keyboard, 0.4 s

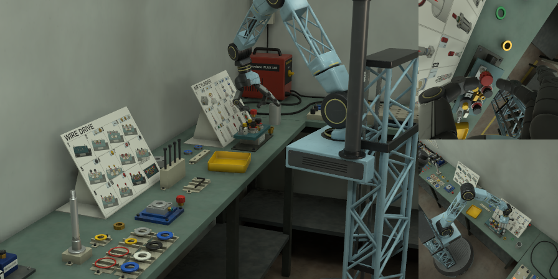R 199 673 2765, 24 97 1, 97 -24 7, 33, tips 0 -31 158, 30 106 171, 0 25 160, -30 109 169. Base. Camera 809, 0 28 96, 100 1 0

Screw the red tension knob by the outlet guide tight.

> a1 r1 w1 q43 z2 thumb 0 1 0 index 0 9 -8 ring 0 11 -8
